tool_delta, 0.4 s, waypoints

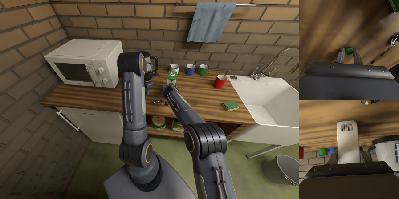R 154 530 594, 18 55 82, -98 0 21, 60. L -22 598 618, -1 100 0, 45 0 -90, 26. Camera 617, 0 75 67, 100 0 0

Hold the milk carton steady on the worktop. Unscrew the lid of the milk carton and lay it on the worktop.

R500500500500500500493 L499500506500500500474
